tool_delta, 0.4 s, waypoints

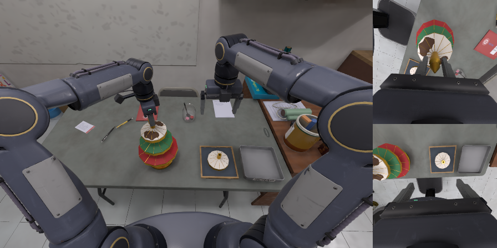R 120 393 416, 0 100 0, 100 0 3, 110. L -149 469 439, 0 100 0, -36 0 93, 36. Base. Camera 802, 0 75 66, 100 0 0

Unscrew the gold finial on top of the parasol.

R501500500 L499500500500500604500 B500500500
